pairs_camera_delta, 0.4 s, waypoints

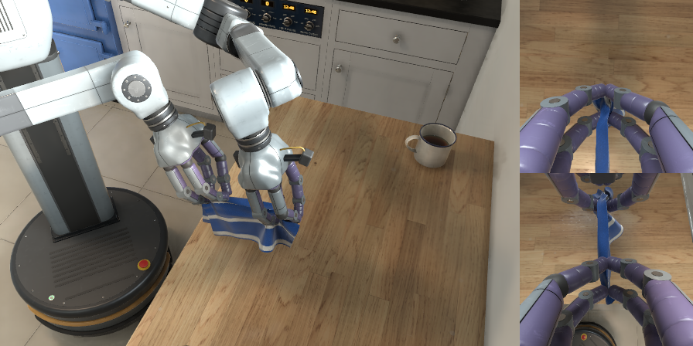R -89 37 930, 46 72 51, -35 68 -65, 0, tips 22 -5 177, 22 8 178, -22 11 177, -22 -7 176. L 49 78 898, 32 73 60, -34 68 -65, 0, tips 22 4 177, 22 -8 178, -22 -8 177, -22 10 178. Camera 1757, 0 -69 -73

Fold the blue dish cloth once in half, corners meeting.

R: position x=+0 y=+0 z=+0 thumb thumb_x=+0 thumb_y=+28 thumb_z=-16 index index_x=+0 index_y=-41 index_z=-26 middle middle_x=+0 middle_y=-38 middle_z=-22 ring ring_x=+0 ring_y=+36 ring_z=-23 | L: grip=+1 thumb thumb_x=+0 thumb_y=-27 thumb_z=-16 index index_x=+0 index_y=+40 index_z=-26 middle middle_x=+0 middle_y=+39 middle_z=-24 ring ring_x=+0 ring_y=-40 ring_z=-24
